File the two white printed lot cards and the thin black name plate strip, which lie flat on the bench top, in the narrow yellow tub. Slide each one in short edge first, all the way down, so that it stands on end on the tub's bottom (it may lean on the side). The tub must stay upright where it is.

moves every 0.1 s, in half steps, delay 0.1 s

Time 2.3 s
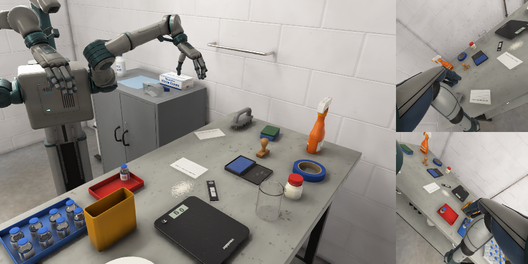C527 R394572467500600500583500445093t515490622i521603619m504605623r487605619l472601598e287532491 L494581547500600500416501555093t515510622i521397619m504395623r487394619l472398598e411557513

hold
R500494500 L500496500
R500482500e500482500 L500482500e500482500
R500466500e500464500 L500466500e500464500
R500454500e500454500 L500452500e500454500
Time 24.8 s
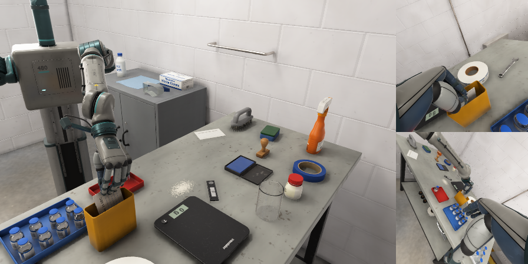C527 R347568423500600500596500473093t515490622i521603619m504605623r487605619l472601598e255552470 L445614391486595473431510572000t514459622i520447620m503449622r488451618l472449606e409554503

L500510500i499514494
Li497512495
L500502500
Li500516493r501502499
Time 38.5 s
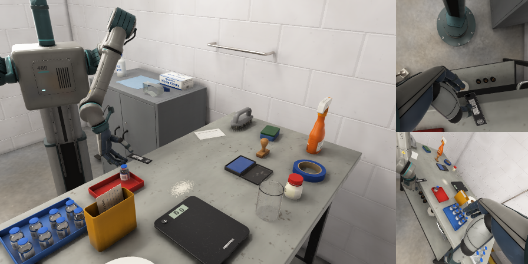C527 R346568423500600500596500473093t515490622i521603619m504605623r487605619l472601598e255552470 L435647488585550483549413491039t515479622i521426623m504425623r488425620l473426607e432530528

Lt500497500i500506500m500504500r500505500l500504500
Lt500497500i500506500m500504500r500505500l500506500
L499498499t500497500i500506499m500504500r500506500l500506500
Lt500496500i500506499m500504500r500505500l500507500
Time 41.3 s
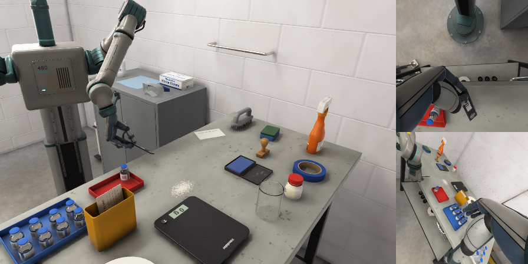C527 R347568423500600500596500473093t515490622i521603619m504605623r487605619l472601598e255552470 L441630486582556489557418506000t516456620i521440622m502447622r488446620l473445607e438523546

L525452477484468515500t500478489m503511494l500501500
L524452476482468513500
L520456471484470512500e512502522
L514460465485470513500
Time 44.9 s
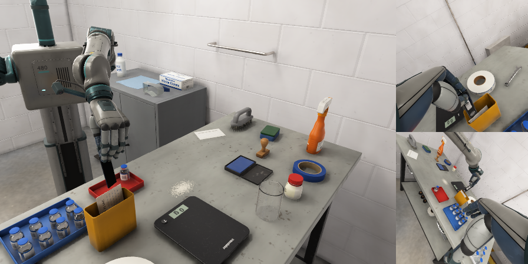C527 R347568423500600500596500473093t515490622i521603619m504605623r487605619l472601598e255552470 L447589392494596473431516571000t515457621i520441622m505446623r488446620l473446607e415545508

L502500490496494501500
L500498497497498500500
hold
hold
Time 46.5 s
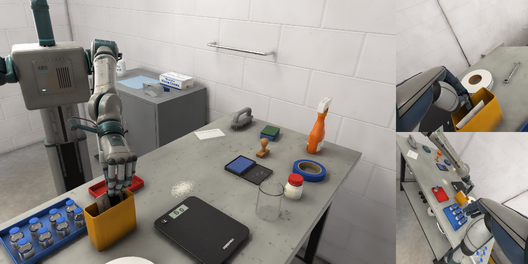C527 R347568423500600500596500473093t515490622i521603619m504605623r487605619l472601598e255552470 L450611388496594465442526577000t515457621i520441622m505446623r488446620l473446607e418553506

L500514500
L500508500
L500504500
hold
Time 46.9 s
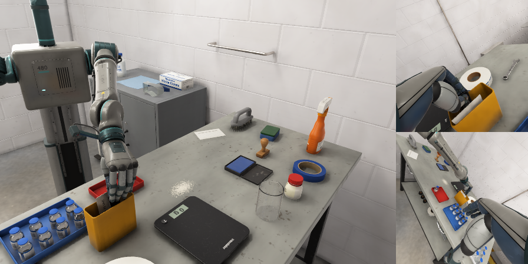C527 R347568423500600500596500473093t515490622i521603619m504605623r487605619l472601598e255552470 L450615388495594465442526577000t515457621i520441622m505446623r488446620l473446607e418555506

hold
Li501511497
hold
L499500501
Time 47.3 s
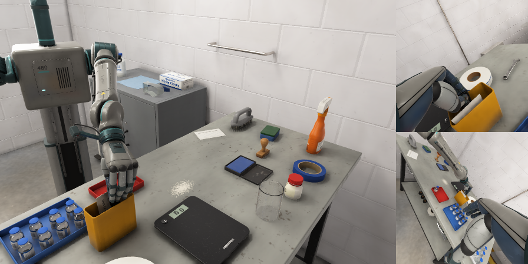C527 R347568423500600500596500473093t515490622i521603619m504605623r487605619l472601598e255552470 L450615388495594465442526577000t515457621i521441622m505446623r488446620l473446607e418555506

L497500503t496484492i500507498m500511494
Lt499494497i500502499m500504498
L499500499t500501500i499498500m500499500r500499500l500499500
L499500499t500503500i499497501m500497500r500496500l500497500
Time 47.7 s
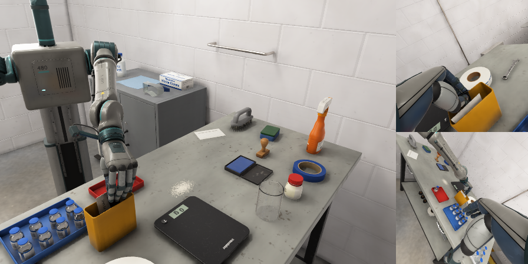C527 R347568423500600500596500473093t515490622i521603619m504605623r487605619l472601598e255552470 L450615389496594465442526577000t515458621i521441622m505445623r488446620l473445607e418554506

L499494499t499505500i500495501m500496500r500494500l500495501
L500476500
L500460500t500504500i501500500m500497500r500495500l500495500
L500452500t500503501i500502500r500497500l500496500
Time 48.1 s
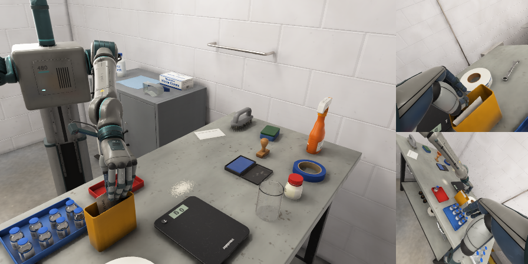C527 R347568423500600500596500473093t515490622i521603619m504605623r487605619l472601598e255552470 L450612388496594465442526577009t515463621i521436623m505441623r488440620l473441608e418554506

L501454499m499498500l499496500
L503470500l499496500
L500490500500502500500t500501500l499497500
L500502500
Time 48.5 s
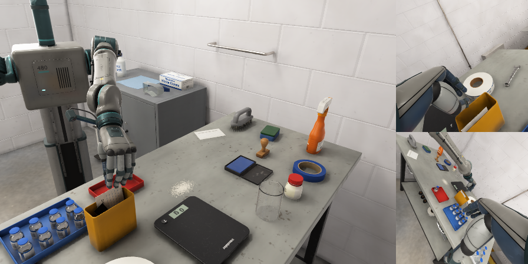C527 R347568423500600500596500473093t515490622i521603619m504605623r487605619l472601598e255552470 L450604388495594465442526577012t515465622i521438623m504439623r488438620l472435608e418550507

hold
hold
hold
hold
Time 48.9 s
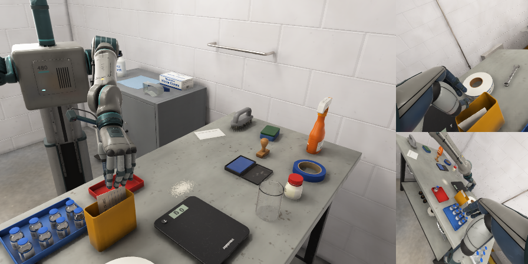C527 R347568423500600500596500473093t515490622i521603619m504605623r487605619l472601598e255552470 L450604388495594465443526578013t514466622i521438623m504439623r488438620l472434608e419550507

hold
hold
hold
L505502512
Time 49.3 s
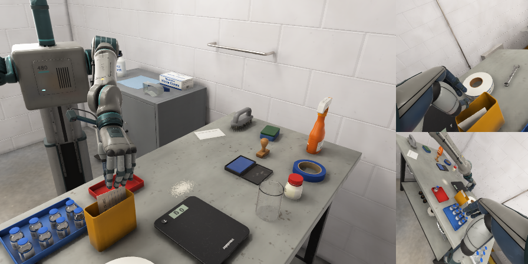C527 R347568423500600500596500473093t515490622i521603619m504605623r487605619l472601598e255552470 L450604388495594465443526578013t514466622i521438623m504439623r488438620l472434608e419550507

L513506529501500499500e512466519
L524508554503502497500
L535510574506502497500t501502500i500498500m500498500r500498500l500497500
L543514586506502497500
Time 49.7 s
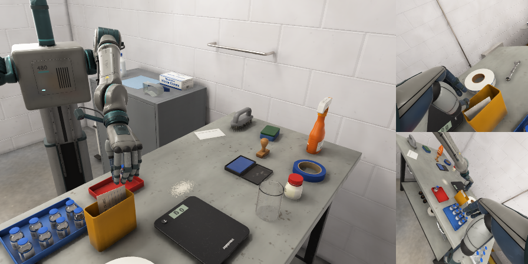C527 R347568423500600500596500473093t515490622i521603619m504605623r487605619l472601598e255552470 L454606397496594466444526578013t514466622i521438623m504438623r488438620l472434608e421544511

L544520590506504497500t500505500i500495500m500495500r500495500l500495500
L545522591509504498500t500506500i500495500m500495500r500495500l500496500
L547520593509504498500i500496500m500496500l501498500
L545518594509504498500t500507500i500494500m500493500r500494500l501496500
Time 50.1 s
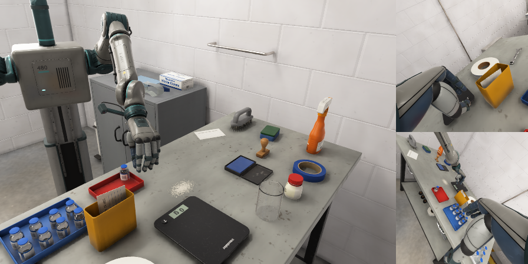C527 R347568423500600500596500473093t515490622i521603619m504605623r487605619l472601598e255552470 L463610417498596471446523581024t515472622i521433623m504433623r488432620l472429608e426532522

L545518594509504498500t500504500m500496500r500496500
L545518591507504496500t500508500i500492500m500492500r500492500l500492499
L548520591507504496500t500504500i500496500m500496500r500496500l500496500
L547518590509504498500t500509500i500491500m500491500r500491500l500492498
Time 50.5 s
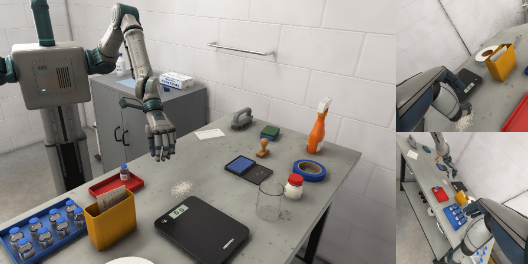C527 R347568423500600500596500473093t515490622i521603619m504605623r487605619l472601598e255552470 L472614437500597476449521583039t515479622i521425623m504425623r488425620l473423607e433525534

L548518591509502498500t500504500i500497500m500497500r500497500l500497499
L548516591507502499500t500510500i500491500m500491500r500491500l500492498
L545514591506504497500t500506500i500494500m500494500r500494500
L545514591507504496500t500511500i500490499m500490500r500490500l500491497
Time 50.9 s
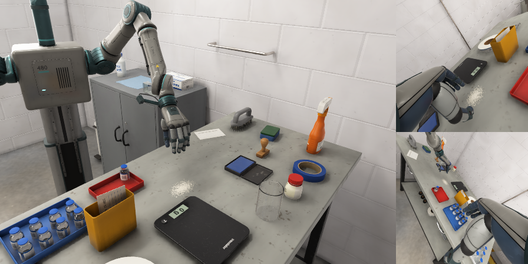C527 R347568423500600500596500473093t515490622i521603619m504605623r487605619l472601598e255552470 L482617457501598481451517585056t515487622i521417623m504417623r487417620l473415606e441524548

L548516591509504498500t500506500i500495500m500494500r500494500l500495498
L548516589509502498500t500510500i500491499m500491500r500491500l499493497
L548518591507502496500t500505499i500496499m500495499r500495500l499496499e533532592
L548516591507504496500t500509500i500492498m500491500r500492500l500494497e531542599
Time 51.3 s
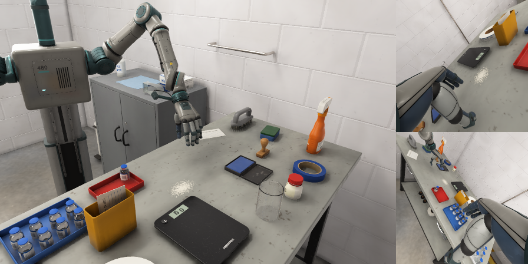C527 R347568423500600500596500473093t515490622i521603619m504605623r487605619l472601598e255552470 L492621478503599486454514587076t515498622i521407622m504407623r487407620l472407603e449527567

L545518588507504499500t500505500i500495499m500495500e527548595
L539516573506502497500t500508500i500492498m500492500r500492499l500494497e515538573
L528514558506502497500e502516541
L525512551e488486508
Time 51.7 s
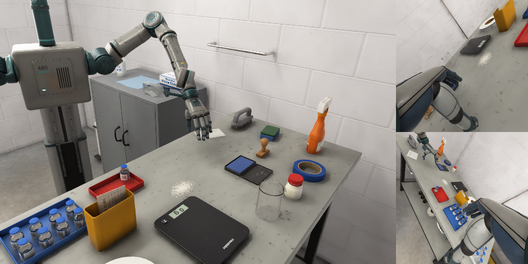C527 R347567424500600500596500473093t515490622i521603619m504605623r487605619l472601598e255552470 L501625495505599490456511589092t515506622i521399620m504399623r487398619l472401600e454536586

L526510549504502499500r500499500e482470489
L529510552506502497500e485474487
L530510554506502497500e488482490
L534512558504502499500e490486492
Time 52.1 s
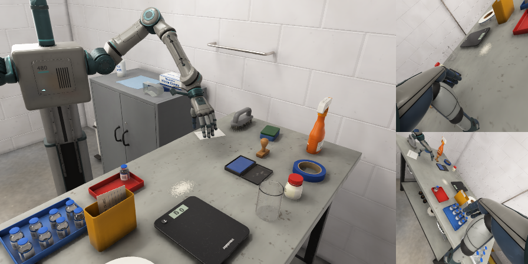C527 R346568423500600500596500473093t515490622i521603619m504605623r487605619l472601598e255552470 L506627507506600493457509590093t515508622i521398619m504397623r487396619l472399599e451532587

L539516573504502496500e493490495
L542522581506504495500e499496501
L540536583509504495500e508514509
L539550578510504496500e516528515
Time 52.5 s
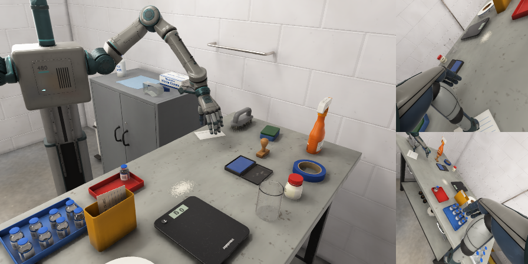C527 R347568423500600500596500473093t515490622i521603619m504605623r487605619l472601598e255552470 L514631523508600497460506591093t515508622i521398619m504396623r487396619l472399599e450530587

L537546577510504496500e516528515
L535532574509504495500e509518510
L526520558506504497500e506510503
L515510535504502499500e504504496
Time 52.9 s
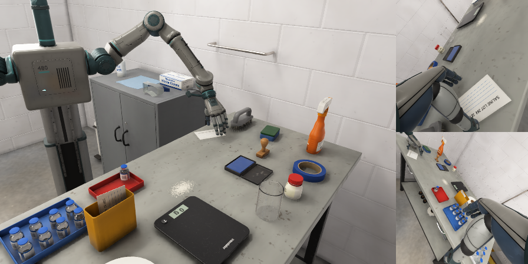C527 R347568423500600500596500473093t515490622i521603619m504605623r487605619l472601598e255552470 L522640540511599503463501593093t515508622i521398619m504396623r487396619l472399599e452536590

L508502515e502500496
Le500498497
hold
hold
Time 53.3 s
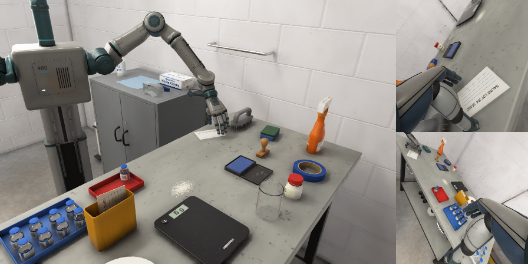C527 R347568423500600500596500473093t515490622i521603619m504605623r487605619l472601598e255552470 L523640543511599504463500593093t515508622i521398619m504396623r487396619l472399599e453536589

L500510500
L499520499e506510497
L499524499e509512495
L500522500t500494500i500505502m500505500r500506500l500504502e507510496
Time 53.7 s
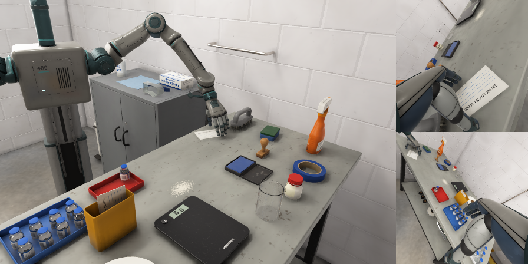C527 R347568423500600500596500473093t515490622i521603619m504605623r487605619l472601598e255552470 L523643543511599504463500593093t515508622i521398619m504396623r487396619l472399599e454537589

L499514501t500488500i500511503m500511500r500513500l500509504e504506496
Lt500488500i500511503m500511500r500512500e502500496
L496502501t501488500i500511502m500511500r500511500
Lt501488500i500512501m500511500r500512500l500503501e500498497
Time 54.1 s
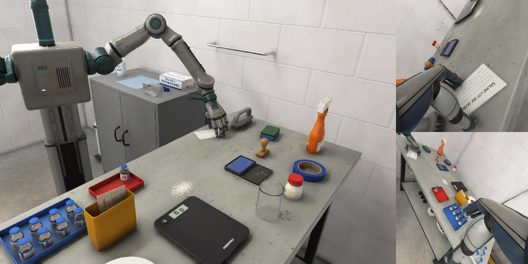C527 R346567423500600500596500473093t515490622i521603619m504605623r487605619l472601598e255552470 L523645543511599505463500593076t514499622i521409622m504407623r487409619l472407602e455538588

Lt501489500i500506500m500512499r500510500l500502501
L497504500t501490500i500499500m500505500r500505500l501502501e499498496
L494504500499504499500t501497501i500501500m500499500r500503500l501504502e499498496
L493504501499510501500t502495500i500506500m501500500r500502500l501510503e502502496
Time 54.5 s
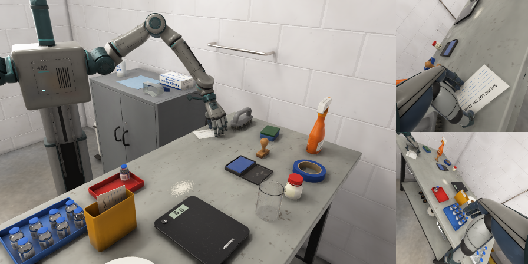C527 R346568423500600500596500473093t515490622i521603619m504605623r487605619l472601598e255552470 L522645543512599505463500593061t513492622i521413623m504418623r487419620l472410604e455537587

L489504499499520501500m500501500e502502496
L484506501500526500500t502494499i500508500m500504499r500503500l500508502e503502492
L480506502500530500500t502493499e503502489
L477506502499532501500t502492499i500506500e503502486
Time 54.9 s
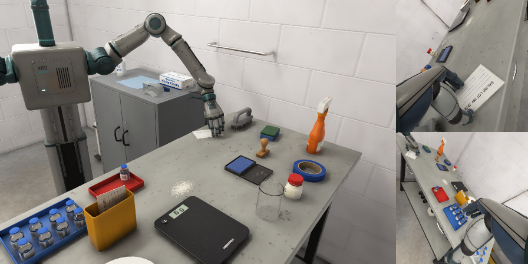C527 R347567423500600500596500473093t515490622i521603619m504605623r487605619l472601598e256552470 L520645543512599503478500598057t513490622i521418623m504417623r487422620l473421607e455537585

L476506503499532501500t503491499i500507500m500506499e505502485
L477506505501532501500t503491499i500508500e505502485
L476506503501532501500t504489498e505504490
L474506502499532501500e504508499
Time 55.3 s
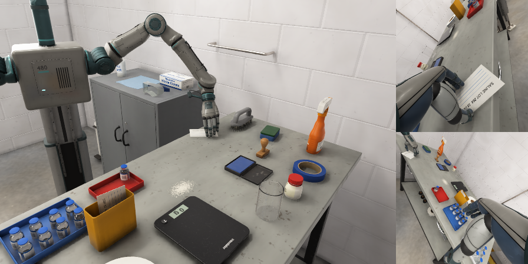C527 R347568423500600500596500473093t515490622i521603619m504605623r487605619l472601598e255552470 L515645543513599500502500600057t512489622i521418623m504416623r487423620l473422607e455536581

L474506502499534501500t504487498i500510500m500507499
L474508504500534503500t503486498i500511500m500508499
L476508503500532503500t504484497
L476506503500528500500t504483497i500512499
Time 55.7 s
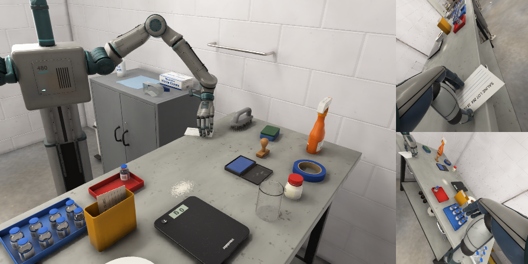C527 R346568423500600500596500473093t515490622i521603619m504605623r487605619l472601598e256552470 L510645543512599497526500597056t512488622i521418623m504416623r487423620l473422607e456537581

L480506502500522500500t504482497m500509499
L487508501500514503500t504480496i500513499
L493508501500508503500
Lt504477496i500514500m500509499
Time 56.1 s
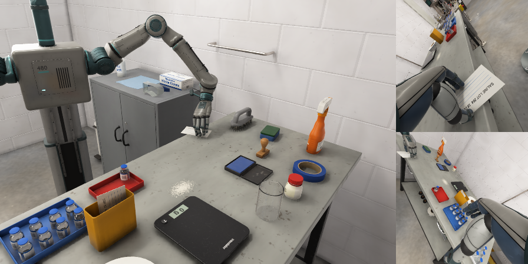C527 R346568423500600500596500473093t515490622i521603619m504605623r487605619l472601598e256552470 L507645543512599495539500592056t512489623i521418623m504417623r487423620l473422607e456538581

Lt505476495i500515499
Lt505477495
Lt505478496i500514499
L499506501t504485498i500507500m500504499r500495500l500495499
L497504500t504495500i500501501m500501500r500493500l500493498
L497500500t503514500i500484498m500485500r500479500l499482494
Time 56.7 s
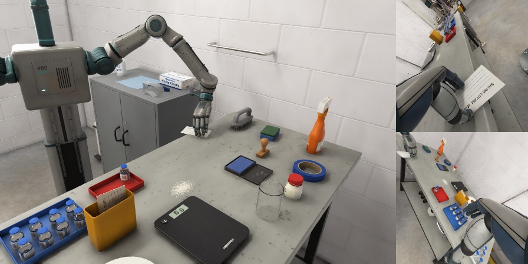C527 R346568423500600500596500473093t515490622i521603619m504605623r487605619l472601598e255552470 L507645543511599495539500592056t512489623i521418623m504417623r487421620l473419607e456538581

L499494501t504516499i500480496m500482499r500480500l500486495
L501486501t503519498i500480495m500484499l500490496e495490491
L500476500t501508499i500493498m500494500r500494499l500495498e491482484
L494462500503504497500t500502500i501500500e482468471
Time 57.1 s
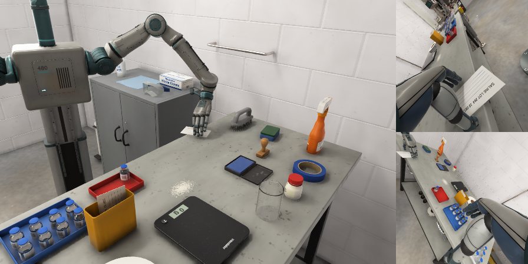C527 R347568423500600500596500473093t515490622i521603619m504605623r487605619l472601598e256552470 L507643543511599495539501592093t516506622i521398619m504399622r487400620l472403601e455537581

L487454501505508493500t499498500i500503501m500501500r501500500e472456460
L477462505508514488500t500493501i500501500m500502500r500501500e466454463
L469476507512520484500t500497500i500501500m500503500r500503500l500501501e463456463
L464492508514524482500t500499500i500501500e465462467
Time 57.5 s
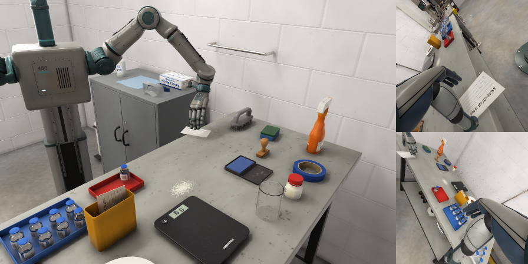C527 R347568423500600500596500473093t515490622i521603619m504605623r487605619l472601598e256552470 L503635544517598498546494588088t515503622i521400620m504400623r488399619l472401600e450528574

L461502511515526481500t499500500m500503500r500503500l500502501e466466472
L461506511515526478500t500499500i500503501l500502501
L460506509515526478500t500497500i500505502m500503500r500502500l500503501
L460506509514526479500r500502500l500502501
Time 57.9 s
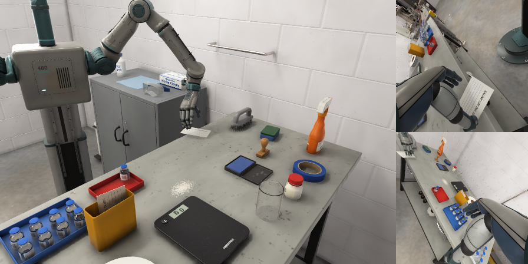C527 R347568423500600500596500473093t515490622i521603619m504605623r487605619l472601598e256552470 L495635546533594504560476576084t515502622i521402621m504403623r488403619l472404601e442520567

L458506511514526479500t500497500i499500500m500503500r500503500
L461506511514524479500t500499500i500499500m500501500l500501501
L461508511517524480500t500491500i500503500m500503500r500503500l500503501
L460508512517526480500t500497500i500504501l500502501
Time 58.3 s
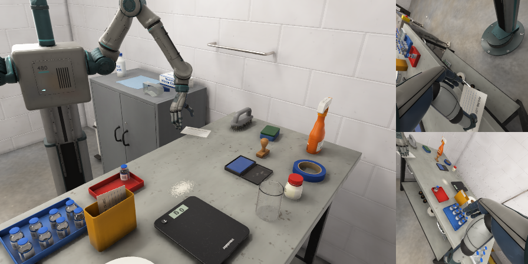C527 R347568423500600500596500473093t515490622i521603619m504605623r487605619l472601598e256552470 L487636549548587506568458561079t515499622i521404621m504406623r488406619l472406602e435515565

L458506514514526479500t500491500i500505501m500503500r500503500l500502501
L460506512514526479500t500501500m500502500
L461506511515526478500t500496500i500510501m500502500r500507500l500506502
L471510510515526478500t499500500i500506501m500505500r500505500l500503501
